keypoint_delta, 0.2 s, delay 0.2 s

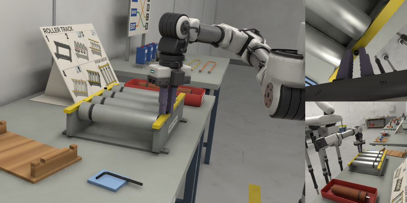R 62 275 928, 0 100 1, 83 -1 55, 14. Base. Camera 377, 2 27 96, 100 -9 0

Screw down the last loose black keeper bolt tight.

R500500499526501486475500516 B500500500
